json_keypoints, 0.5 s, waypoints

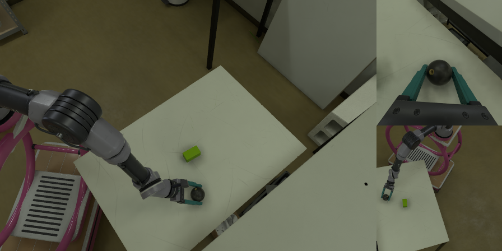R 63 -854 747, 8 -73 -68, -99 -11 0, 59. Camera -139 -837 1828, 43 5 -90, 12 -99 0
{"arm": {"points": [53.6, -767.0, 828.5, 102.5, -849.9, 746.7, 24.2, -858.6, 746.7]}}

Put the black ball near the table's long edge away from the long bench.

{"arm": {"points": [56.4, -766.9, 858.7, 101.1, -849.7, 776.6, 32.6, -857.9, 776.6]}}
